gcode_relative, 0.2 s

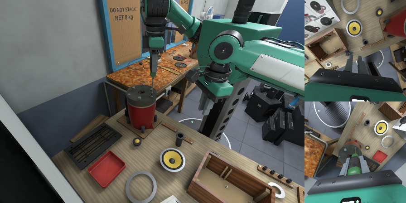R 576 51 371, -1 0 -100, 40 92 -1, 29. L 502 284 297, 0 0 -100, -22 -98 0, 15. Base. Camera 837 516 602, -39 -69 -61, -88 46 4

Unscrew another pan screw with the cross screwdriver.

T1 G91 G1 X0.1 Y1.5 Z-0.9 A0.1 B-0.4 C-22.6 S0.0
